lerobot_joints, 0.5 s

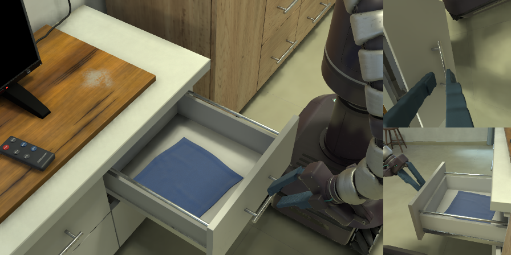R joints 22 34 -30 14 -45 22 76, 470 -29 417, 0 -65 -76, 2 76 -65, 29. Torso joints 38. Camera 1211 223 1520, -55 -39 -74, -57 82 -1
{"j1.pos": 21.5, "j2.pos": 34.4, "j3.pos": -30.3, "j4.pos": 14.2, "j5.pos": -44.8, "j6.pos": 22.2, "j7.pos": 75.9, "grip.pos": 25, "t1.pos": 38.2}

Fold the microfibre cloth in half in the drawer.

{"j1.pos": 10.0, "j2.pos": 24.3, "j3.pos": -24.9, "j4.pos": 21.5, "j5.pos": -10.6, "j6.pos": 12.0, "j7.pos": 56.8, "grip.pos": 31, "t1.pos": 31.9}
